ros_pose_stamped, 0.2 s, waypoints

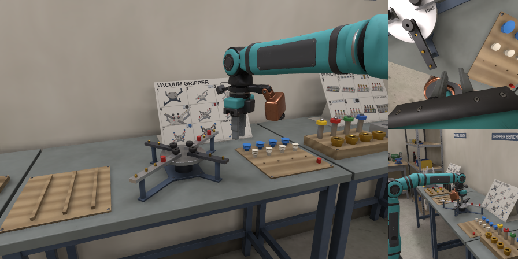R 664 65 140, 0 1 -100, 50 -87 -1, 27. Camera -25 487 412, 89 -35 -30, -37 -93 -2
pose: {position: {x: 0.6641, y: 0.0652, z: 0.1398}, orientation: {x: -0.966, y: -0.258, z: 0.001, w: 0.004}}
gripper: {position: 0.0268}

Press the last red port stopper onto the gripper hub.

pose: {position: {x: 0.6498, y: -0.0174, z: 0.1398}, orientation: {x: -0.976, y: -0.219, z: 0.000, w: -0.002}}
